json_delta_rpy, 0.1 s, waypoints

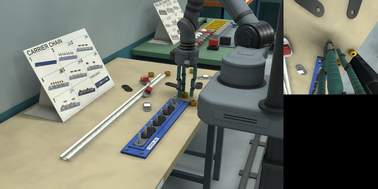R 336 -297 873, 0 0 -100, -50 -87 0, 46. Base. Camera -92 1107 1471, 38 -84 -39, -91 -41 0

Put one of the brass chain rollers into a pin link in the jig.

{"arm": {"position": {"x": -0.4, "y": 0.2, "z": -3.7}, "rotation": {"roll": 0.0, "pitch": -0.5, "yaw": -0.2}, "grip": 0.04}}
